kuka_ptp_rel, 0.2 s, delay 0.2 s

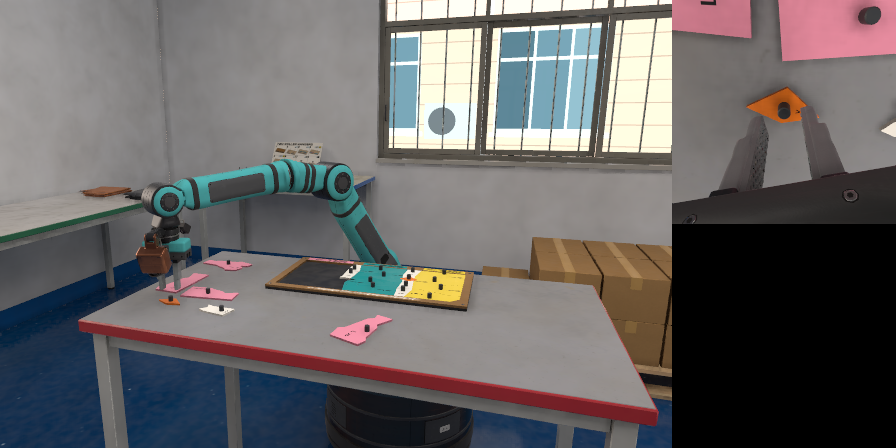R joints 31 29 66 0 85 -46, 814 -458 49, -1 0 -100, -25 97 1, 28. Base. Camera 1852 340 477, -93 -31 -21, -31 95 0

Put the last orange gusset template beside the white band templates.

PTP_REL {A1 -0.01, A2 0.08, A3 1.13, A4 0.00, A5 -1.21, A6 0.00}
